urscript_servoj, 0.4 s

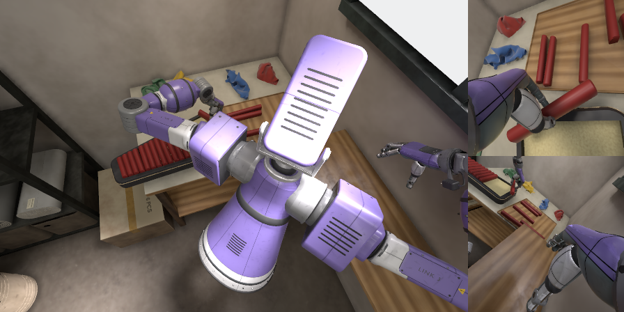R joints 69 93 -15 124 125 -79 -24, 331 -270 373, 0 0 -100, 47 88 0, 96, tips 15 -12 123, 21 106 124, 4 106 125, -13 107 122. L joints 112 109 -104 122 77 -60 16, 297 441 128, -32 -1 -95, -95 -1 32, 11, tips 15 -29 124, 15 -65 125, 7 -45 63, -10 -43 56. Torso joints 453. Base. Camera -229 -63 1006, 41 30 -86, 60 -80 0
servoj([1.2011, 1.6289, -0.2667, 2.1717, 2.1896, -1.3832, -0.4110]) # right
rq_move(0) # right
set_thumb([0.015, -0.012, 0.123]) # right
set_index([0.021, 0.106, 0.124]) # right
set_middle([0.004, 0.106, 0.125]) # right
set_ring([-0.013, 0.107, 0.122]) # right
servoj([1.9548, 1.9055, -1.8067, 2.1365, 1.3484, -1.0389, 0.2876]) # left
rq_move(227) # left
set_thumb([0.015, -0.029, 0.124]) # left
set_index([0.015, -0.065, 0.125]) # left
set_middle([0.007, -0.045, 0.063]) # left
set_ring([-0.010, -0.043, 0.056]) # left
set_torso([0.453])
set_base([0.000, 0.000, 0.0000])

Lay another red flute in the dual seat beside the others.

servoj([1.1952, 1.6313, -0.2730, 2.1737, 2.1874, -1.3762, -0.4150]) # right
servoj([1.9231, 2.0821, -1.7908, 2.1329, 1.4932, -1.1186, -0.2075]) # left
rq_move(255) # left
set_thumb([0.016, -0.037, 0.122]) # left
set_index([0.016, -0.057, 0.123]) # left
set_ring([-0.010, -0.042, 0.056]) # left
set_torso([0.455])
